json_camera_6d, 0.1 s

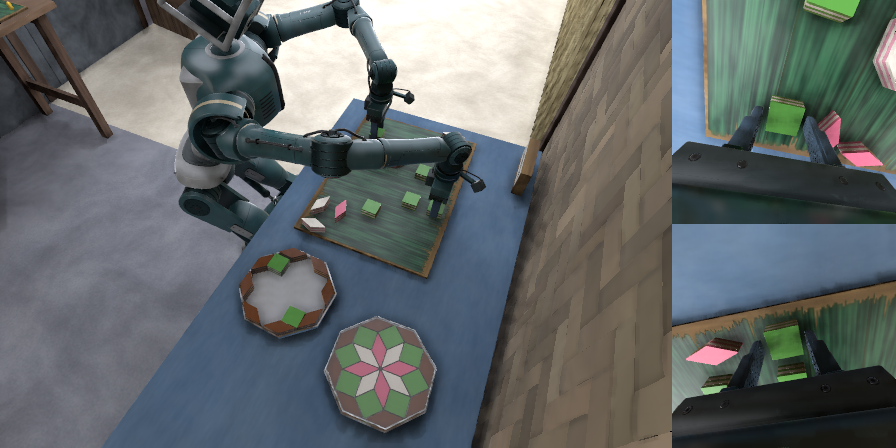R 277 -52 1113, 0 60 80, -39 74 -55, 54. L 132 -301 1300, 0 60 80, -39 74 -55, 54. Base. Camera 902, 0 -60 -80
{"right": {"position": [0.277, -0.052, 1.113], "rotation": [0.921, 0.311, -0.235, -0.390, 0.739, -0.549], "gripper": 0.054}, "left": {"position": [0.132, -0.301, 1.300], "rotation": [0.922, 0.312, -0.230, -0.387, 0.738, -0.552], "gripper": 0.054}, "base": [0.000, 0.000, 0.000]}

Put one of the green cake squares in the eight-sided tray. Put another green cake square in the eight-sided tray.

{"right": {"position": [0.277, -0.052, 1.112], "rotation": [0.922, 0.308, -0.233, -0.386, 0.740, -0.550], "gripper": 0.054}, "left": {"position": [0.132, -0.301, 1.300], "rotation": [0.924, 0.308, -0.227, -0.383, 0.740, -0.553], "gripper": 0.054}, "base": [0.000, 0.000, 0.000]}
